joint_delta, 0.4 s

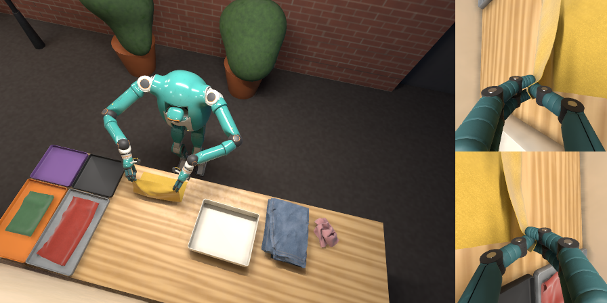R joints 60 50 -45 97 -126 58 -133, 617 -140 961, 62 34 -71, 75 0 66, 0, tips 0 -4 146, 12 0 146, -12 5 147. L joints 66 56 -57 98 -123 51 -127, 615 145 962, 62 -34 -71, -75 0 -66, 0, tips 0 4 145, 12 -2 146, -12 -5 147. Torso joints 486. Base. Camera 1102 514 2483, -48 -6 -87, -23 97 5

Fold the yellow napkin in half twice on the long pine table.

R454513491557460493542500t500527482i500482489m500477488 L457512495551451493544500t500474483i500520488m500523487 B500500500
